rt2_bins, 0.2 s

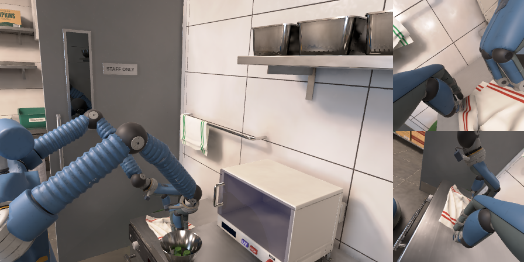R 694 -125 28, -3 -9 -100, 25 96 -10, 4, tips 27 60 198, 37 90 200, 7 90 199, -22 91 194. L 800 70 34, 29 -4 -96, -95 14 -30, 6, tips 25 -58 198, 37 -91 200, 7 -91 200, -22 -91 194. Camera 90 -1157 859, 54 81 -23, 84 -54 4

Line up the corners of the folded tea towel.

0 128 124 128 128 128 128 247 128 128 128 128 128 128 128 128 128 128 128 128 130 135 127 128 128 128 245 129 127 128 128 128 128 128 128 128 128 128 128
